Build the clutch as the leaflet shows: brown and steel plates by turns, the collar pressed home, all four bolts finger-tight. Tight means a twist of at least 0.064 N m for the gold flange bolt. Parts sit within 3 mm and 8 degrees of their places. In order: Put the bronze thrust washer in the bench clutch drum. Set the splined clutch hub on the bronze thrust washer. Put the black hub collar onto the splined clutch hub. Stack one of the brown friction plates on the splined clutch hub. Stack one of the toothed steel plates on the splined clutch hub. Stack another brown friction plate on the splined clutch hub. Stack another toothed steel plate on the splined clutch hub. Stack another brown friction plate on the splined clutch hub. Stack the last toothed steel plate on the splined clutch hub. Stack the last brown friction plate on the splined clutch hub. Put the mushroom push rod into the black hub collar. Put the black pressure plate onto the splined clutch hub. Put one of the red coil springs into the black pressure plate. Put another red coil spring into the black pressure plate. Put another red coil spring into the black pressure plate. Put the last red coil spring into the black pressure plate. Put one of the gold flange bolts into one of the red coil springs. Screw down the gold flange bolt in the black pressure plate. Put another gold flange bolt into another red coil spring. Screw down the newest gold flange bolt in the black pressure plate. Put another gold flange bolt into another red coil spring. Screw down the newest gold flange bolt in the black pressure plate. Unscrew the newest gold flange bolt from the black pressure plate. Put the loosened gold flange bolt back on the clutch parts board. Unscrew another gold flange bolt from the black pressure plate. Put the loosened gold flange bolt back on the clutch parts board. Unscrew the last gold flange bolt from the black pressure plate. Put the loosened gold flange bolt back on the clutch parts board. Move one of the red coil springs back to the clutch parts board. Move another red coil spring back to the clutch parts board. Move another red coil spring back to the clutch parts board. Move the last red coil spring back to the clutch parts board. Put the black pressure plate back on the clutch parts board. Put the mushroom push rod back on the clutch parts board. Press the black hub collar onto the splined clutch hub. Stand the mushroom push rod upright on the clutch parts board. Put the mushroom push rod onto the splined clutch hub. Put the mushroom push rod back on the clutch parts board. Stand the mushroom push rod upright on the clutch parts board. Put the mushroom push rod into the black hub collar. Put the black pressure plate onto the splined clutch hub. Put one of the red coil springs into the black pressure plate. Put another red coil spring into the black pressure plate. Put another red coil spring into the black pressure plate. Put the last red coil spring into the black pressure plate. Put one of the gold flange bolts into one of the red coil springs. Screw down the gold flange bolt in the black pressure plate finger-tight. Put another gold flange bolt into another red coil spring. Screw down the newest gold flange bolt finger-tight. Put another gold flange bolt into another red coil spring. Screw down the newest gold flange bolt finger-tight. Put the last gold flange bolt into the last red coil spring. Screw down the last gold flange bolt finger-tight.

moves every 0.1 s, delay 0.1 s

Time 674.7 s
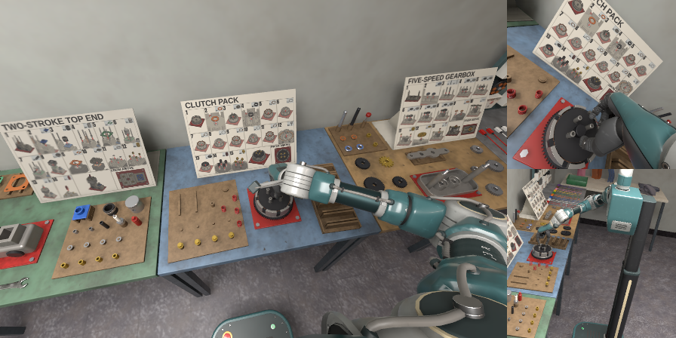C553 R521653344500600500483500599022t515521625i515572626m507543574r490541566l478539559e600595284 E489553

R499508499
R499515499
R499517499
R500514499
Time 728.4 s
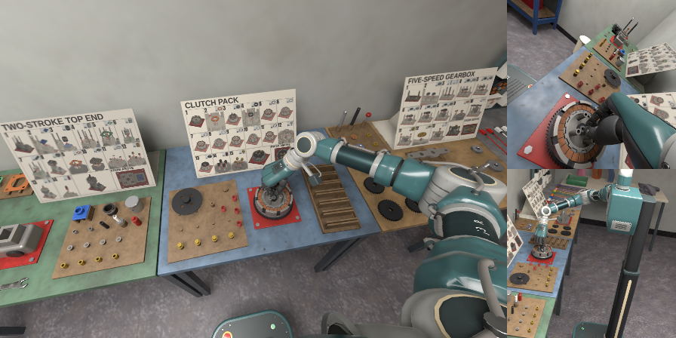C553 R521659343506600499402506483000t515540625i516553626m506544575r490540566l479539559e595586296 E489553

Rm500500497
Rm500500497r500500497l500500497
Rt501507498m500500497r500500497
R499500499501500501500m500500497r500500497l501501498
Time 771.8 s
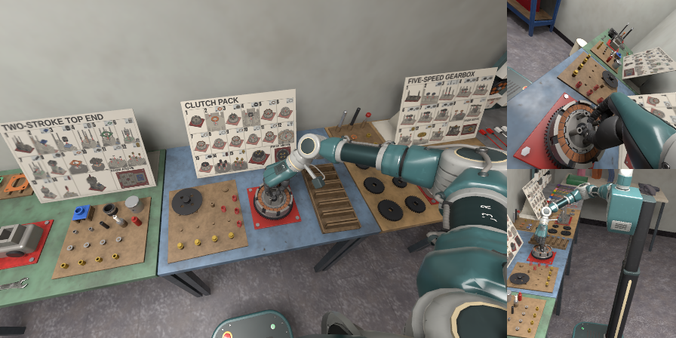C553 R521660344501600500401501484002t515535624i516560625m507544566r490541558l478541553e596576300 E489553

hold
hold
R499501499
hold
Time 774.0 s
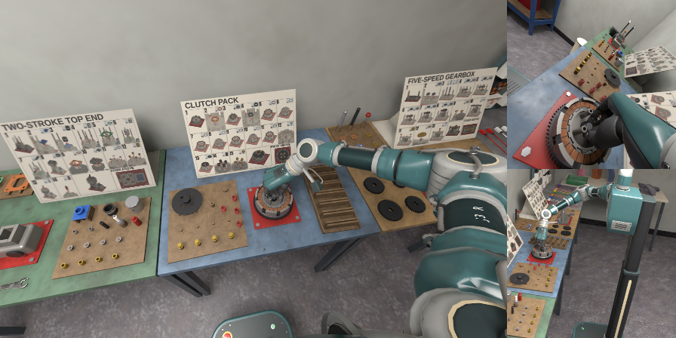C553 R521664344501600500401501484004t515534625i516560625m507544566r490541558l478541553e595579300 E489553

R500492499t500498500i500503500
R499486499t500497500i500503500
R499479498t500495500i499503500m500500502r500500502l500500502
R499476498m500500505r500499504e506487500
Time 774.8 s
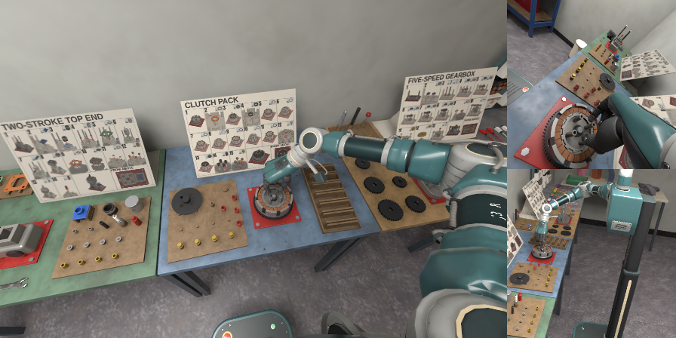C553 R521654344501600500401501484012t515528624i515565625m507544572r490540563l478541555e598573300 E489553

R497498499t500498500i500502500r500500501l500500502
R483491499500499500500t500493500i500507500l501498503
R467486499i500507500
R456491499l500499501
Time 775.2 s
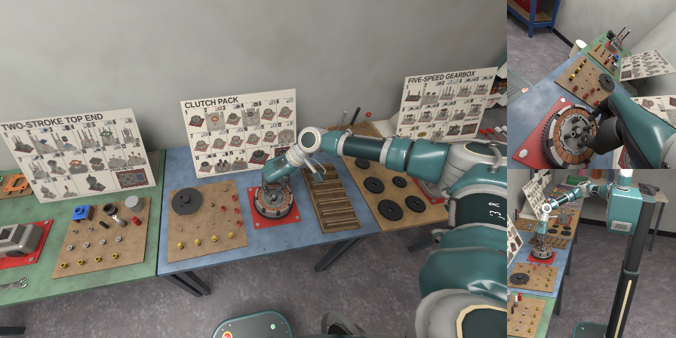C553 R516652344500600500401500483018t515524625i515570625m507544574r490540566l479539559e594573303 E489553

R451499499e471504520
R450504499e466505521
R450505499500499501500e464507519
R450505499e462508517
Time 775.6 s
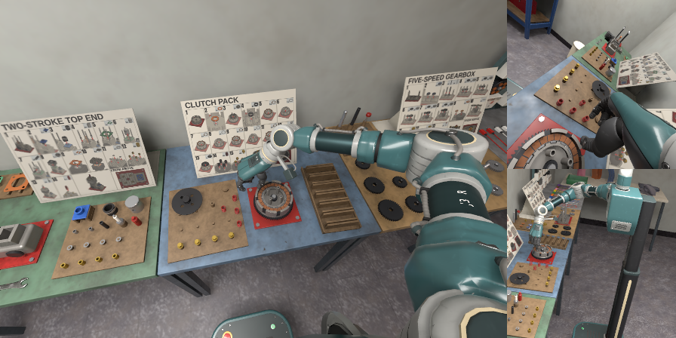C553 R499652344501600500401501483023t515521624i515573625m507544574r490540566l478539559e584574309 E489553

R449504499
R449504499501500500500
R450504498
R450504499501499500500e456506509
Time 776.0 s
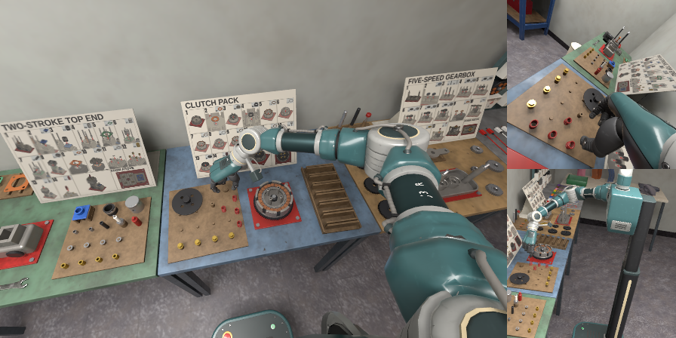C553 R475655345500600499402500482023t515521624i515573625m507544574r490540566l478539559e563579317 E489553

R450505499e454506507
R450505499e453507503
R451506499e453509499
R458510499e456511496
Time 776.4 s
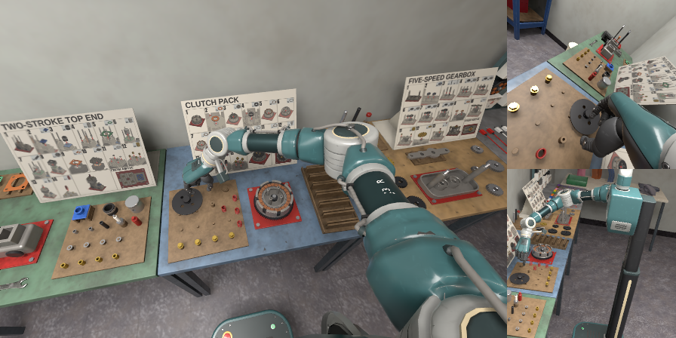C553 R456657345500600499402500481023t515521624i515573625m507544574r490540566l478539559e548580319 E489553

R468515498501499501500e464513493
R483510499
hold
hold
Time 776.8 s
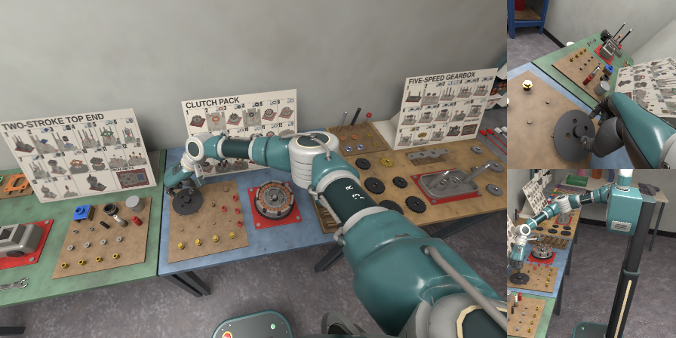C553 R443662345500600500402500480023t515521624i515573625m507544574r490540566l478539559e534585318 E489553

R501500498500500500500
R500502499
R499513499500501499500
R499524499
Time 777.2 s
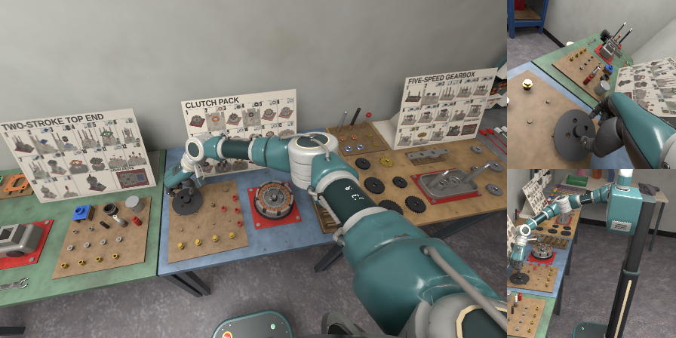C553 R443663346500600500402500480023t515521624i515573625m507544574r490540566l478539559e532586317 E489553

R500525499
R500517499
R500508498
R500502499
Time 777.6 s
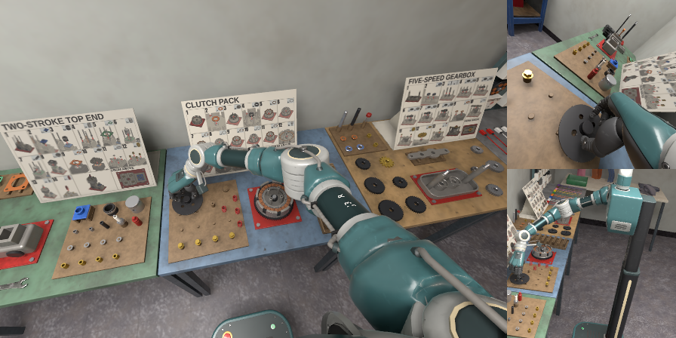C553 R443672345500600499402500481023t515521624i515573625m507544574r490540566l478539559e530591314 E489553

R500500499
hold
Rt501504500i500497500
Rt501507500i500495500
Rt500506500i500495500
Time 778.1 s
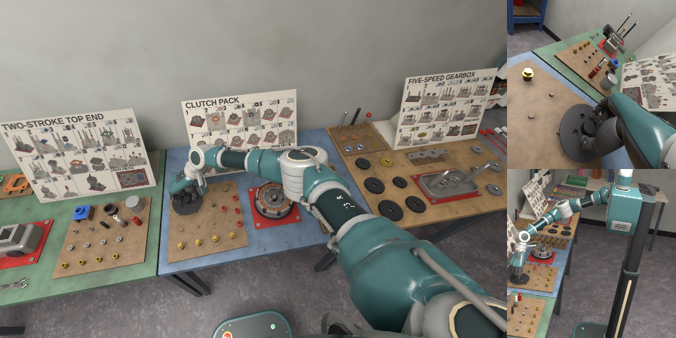C553 R443672346500600500402500481018t515524624i515571626m507544574r490540566l478539559e529591314 E489553

Rt500505500i500495500
Rt499500500i500495500
Rt500499500i500495500
Rt500503499i500497499
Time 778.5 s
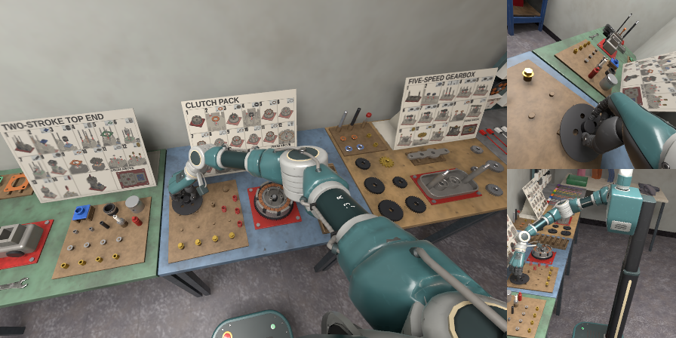C553 R443672346500600500402500481014t515526625i515566626m507544574r490540566l478539559e530591314 E489553

Rt501509498i501494498m500500499r500501498l501500499
R500498499t501508498i501496498m500500497r500500497l501500497
R500489499
R502478499i500495499m500500497r500500497l500500497
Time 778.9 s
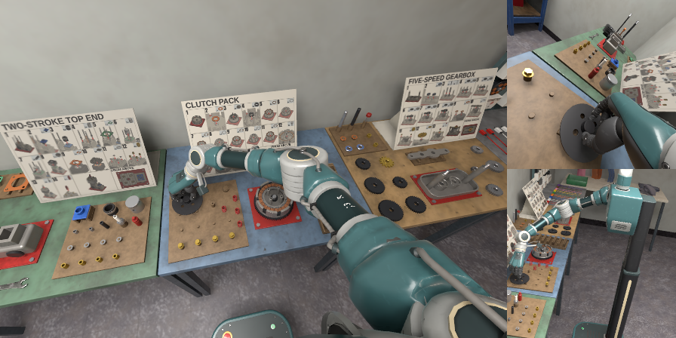C553 R443670345500600500402500481012t515528624i516566625m507544571r491540563l479539557e530590315 E489553

R513470499t500506499i500494499m500500497r500500497e523480512
R527468498t500506499i501492499m500500497l500501498e536477513
R539472498500501500500t500508498i501491498m500500497r500501497l501501498e545480509
R546478498t500510498i501490498m500500497l501501498e549486503
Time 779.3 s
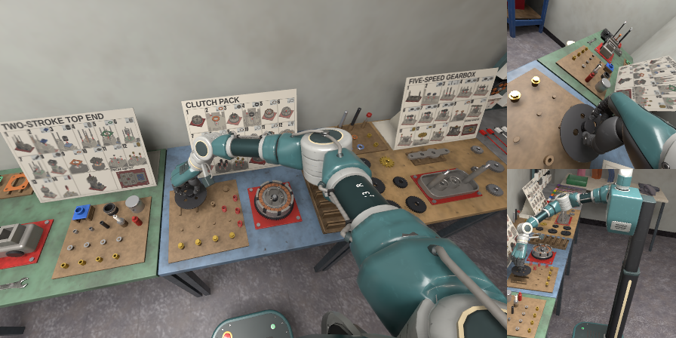C553 R453658345500600500402500481011t515528624i515566625m507544568r491540560l479540554e545581319 E489553

R549482498t501511497i501489497m500500497r499501498l500501498e549488499
R550484498t501512497i502488497m500500497r499501498e547488496
R550486498i502488496m500501498l500501498e546489492
R550488498499501500500t501512497m500501498r500501498e544491489
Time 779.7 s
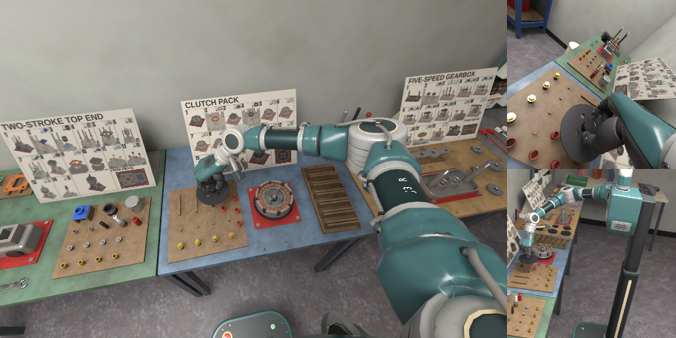C553 R474651344500600500402500482011t515529624i515565625m507544564r490541557l479541552e566576317 E489553

R550491498r500501499l500501499e542493486
R551494498e541495483
R551498498e538497481
R551500499e535497480
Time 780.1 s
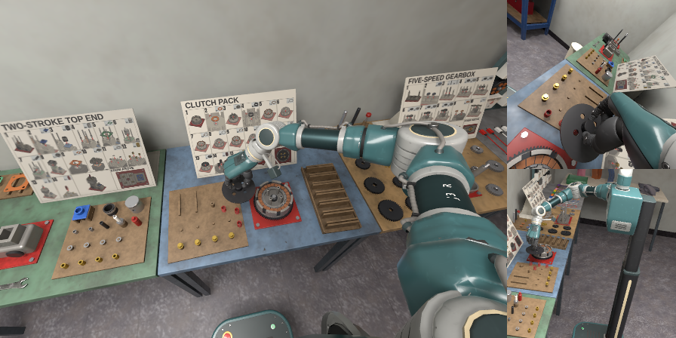C553 R497648344500600500402500483011t515529624i515565625m507545563r490542556l478542551e584573310 E489553

R550502498500501499500e532498479
R548504498e529498479
R540507498e521500483
R530510499e514502487
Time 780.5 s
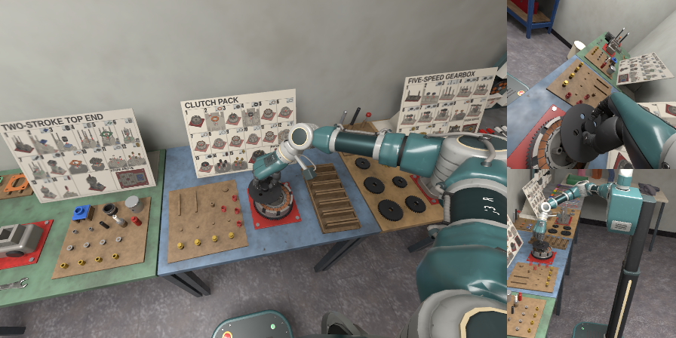C553 R517650343500600500401500484011t515529624i515565625m507545563r490542556l478542551e596572301 E489553

R515507499e506502494
R504502499
R499499499500500500500
hold
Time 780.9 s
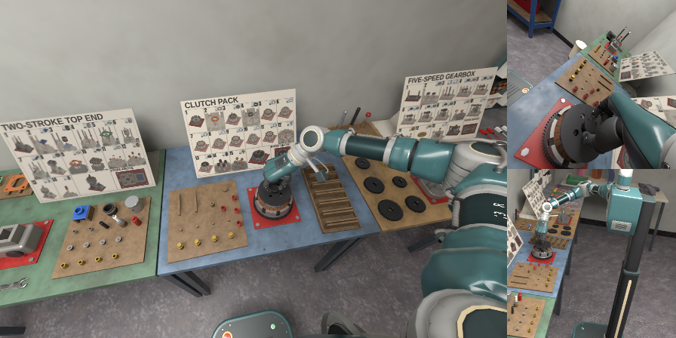C553 R521652343500600500401500484011t515529624i515565625m507545563r490542556l478542551e598572299 E489553

hold
hold
R499501498501501500500
R500503497502501500500
R500504497
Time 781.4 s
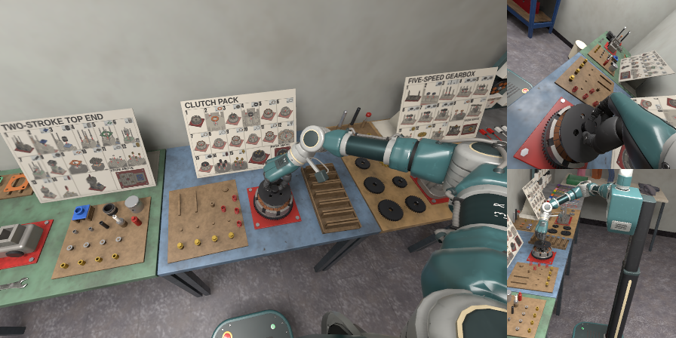C553 R521653343500600501401500484011t515529624i515565625m507545563r490542556l478542551e598572299 E489553

R500504498501500501500
R499505499
R499505499501500500500
R499504499
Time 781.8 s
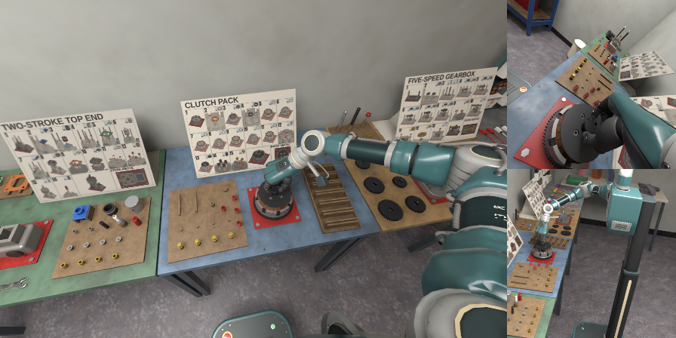C553 R521655343499600502401499485011t515529624i515565625m507545563r490542556l478542551e599574298 E489553

R499504498
R499504498
R499504499
R499504499
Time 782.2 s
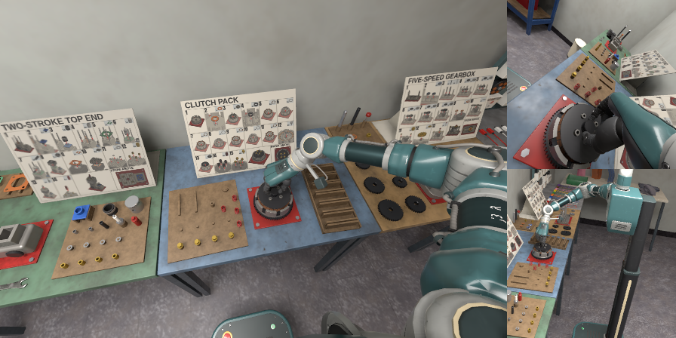C553 R521657343499600503401500484011t515529624i515565625m507545563r490542556l478542551e598574298 E489553

R499504499
R500504499
R500504499
R499504499
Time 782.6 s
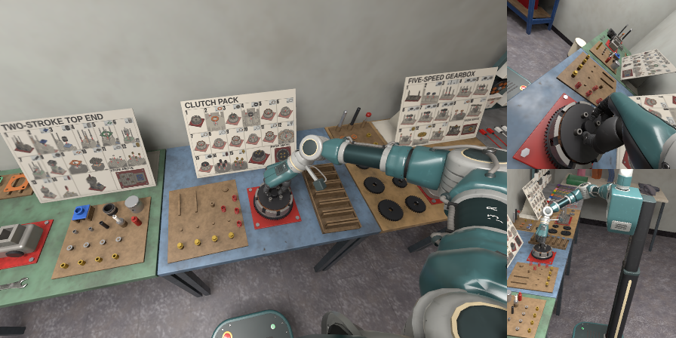C553 R521659343499600503401500484011t515529624i515565625m507545563r490542556l478542551e598576298 E489553

R499505499
R499504499
R499504499t502513496r500501499
hold
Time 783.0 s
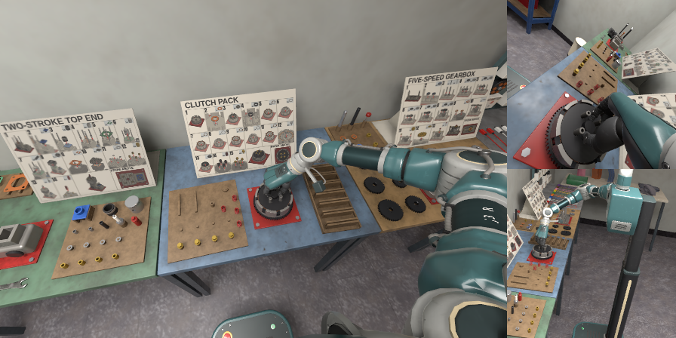C553 R521662343499600503401500485011t515529624i515565625m507545563r490542556l478542551e597577299 E489553

hold
R499499498
hold
hold
hold
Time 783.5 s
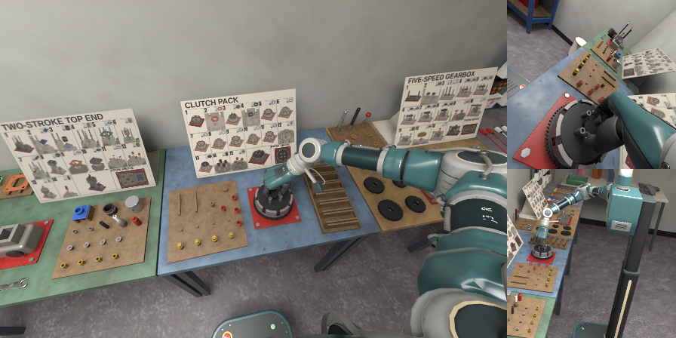C553 R521662343499600503401500484011t515529624i515565625m507545563r490543556l478542551e597577299 E489553

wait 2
Rt501506499i501494499
R500498499t499500500i500499500
Rt500499500i500501500
R499497499t500499500i500501500
R499493499t500498500i500502500
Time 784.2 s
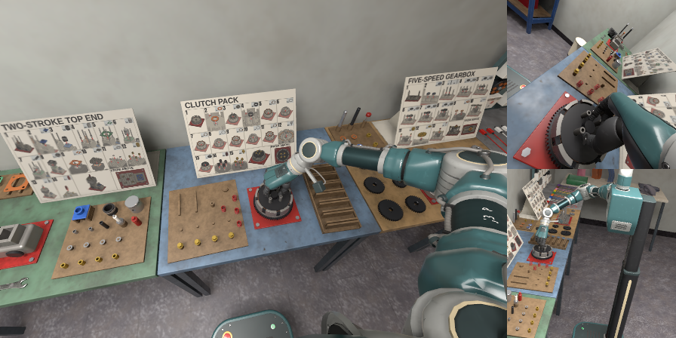C553 R521662343499600503401500484014t515527624i515567625m507545563r490543556l478542551e597577299 E489553

R499489499t500498500i500503500
R499484499t500495500i500504500m500500501r500499501l500500501
R499482499m500499505r500498504l500498503
R500488498i500502500m500499506l501497504
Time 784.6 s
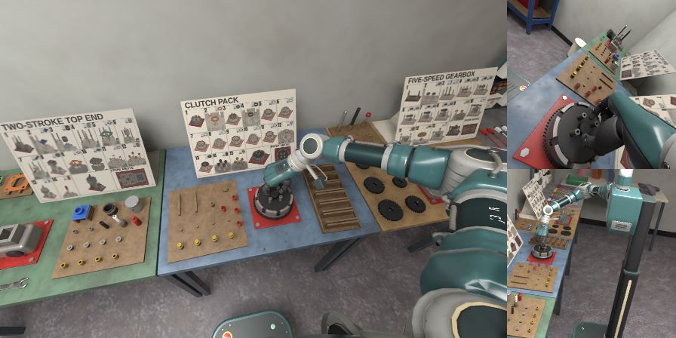C553 R521656343499600503401500484020t515523624i515571625m507544564r490542557l478542552e599574298 E489553

Rm499500506r500499507l500499504
R499499499t500499500m499500506l500500502
Rm500500505r500500504l500500502
Rm500500502r500500502
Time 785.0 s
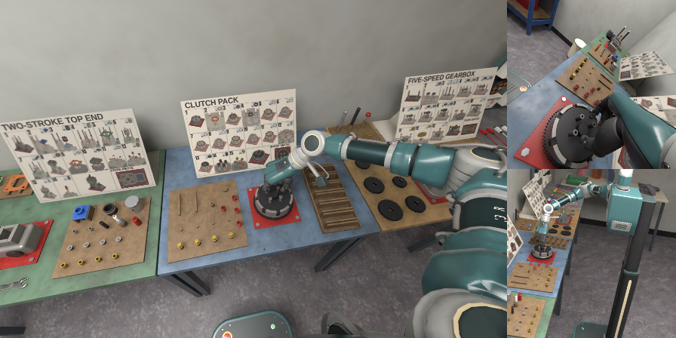C553 R521655343499600503401500484021t515522624i515572625m506544572r490541564l478540556e599574298 E489553

Rm500500502r500500502l500500502
R496496499500507500500t500505500i500495500l501499503
R492490500500519500500t501510498i501490498m500499500r499500500l501499502
R489489500500527500500t500501500i500499500m500500501r500500501
